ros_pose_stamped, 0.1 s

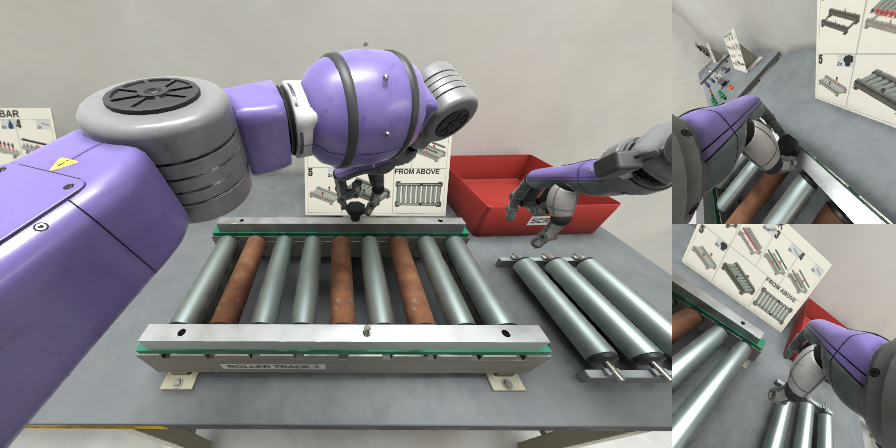R 500 -324 962, 0 0 -100, 100 1 0, 35, tips 15 12 124, 14 81 125, 6 44 74, -10 40 66. L 573 -40 953, 0 0 -100, -40 -92 0, 20, tips 15 -23 124, 15 -72 126, 7 -45 62, -10 -43 56. Base. Head 0 39. Camera 201 0 1208, 78 0 -63, 0 -100 0
right_pose: {position: {x: 0.5002, y: -0.3245, z: 0.9619}, orientation: {x: -0.704, y: -0.711, z: 0.001, w: 0.000}}
right_gripper: {position: 0.0354}
right_thumb: {thumb_x: 0.0148, thumb_y: 0.0120, thumb_z: 0.1242}
right_index: {index_x: 0.0144, index_y: 0.0811, index_z: 0.1254}
right_middle: {middle_x: 0.0064, middle_y: 0.0436, middle_z: 0.0745}
right_ring: {ring_x: -0.0098, ring_y: 0.0401, ring_z: 0.0661}
left_pose: {position: {x: 0.5734, y: -0.0401, z: 0.9530}, orientation: {x: 0.979, y: -0.203, z: -0.002, w: 0.002}}
left_gripper: {position: 0.0203}
left_thumb: {thumb_x: 0.0150, thumb_y: -0.0231, thumb_z: 0.1241}
left_index: {index_x: 0.0149, index_y: -0.0720, index_z: 0.1256}
left_middle: {middle_x: 0.0065, middle_y: -0.0448, middle_z: 0.0623}
left_ring: {ring_x: -0.0103, ring_y: -0.0430, ring_z: 0.0560}
base: {forward: 0.0000, left: 0.0000, turn_left: 0.000}
head: {pan: 0.001, tilt: 0.679}

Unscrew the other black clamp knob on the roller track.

right_pose: {position: {x: 0.5000, y: -0.3245, z: 0.9618}, orientation: {x: -0.703, y: -0.711, z: 0.000, w: -0.001}}
right_gripper: {position: 0.0353}
right_thumb: {thumb_x: 0.0148, thumb_y: 0.0120, thumb_z: 0.1243}
right_index: {index_x: 0.0144, index_y: 0.0820, index_z: 0.1254}
right_middle: {middle_x: 0.0064, middle_y: 0.0434, middle_z: 0.0740}
right_ring: {ring_x: -0.0099, ring_y: 0.0407, ring_z: 0.0658}
left_pose: {position: {x: 0.5734, y: -0.0401, z: 0.9543}, orientation: {x: 0.979, y: -0.203, z: -0.001, w: 0.002}}
left_gripper: {position: 0.0051}
left_thumb: {thumb_x: 0.0159, thumb_y: -0.0347, thumb_z: 0.1216}
left_index: {index_x: 0.0162, index_y: -0.0602, index_z: 0.1234}
left_middle: {middle_x: 0.0065, middle_y: -0.0448, middle_z: 0.0622}
left_ring: {ring_x: -0.0102, ring_y: -0.0423, ring_z: 0.0566}
base: {forward: -0.0001, left: 0.0000, turn_left: 0.000}
